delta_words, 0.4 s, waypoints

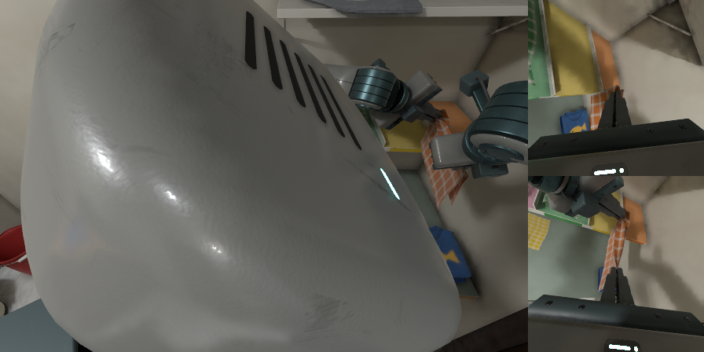R 387 337 365, 44 72 54, 90 -38 -23, 3. L 424 339 548, 83 45 32, 51 -85 -13, 3. Base. Camera 834, -2 71 71, 100 3 0

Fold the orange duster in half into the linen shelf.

R right 2 down 2 away 5 tipaway 0 close 1 L right 2 down 3 away 5 tipaway 0 close 2 B501501501
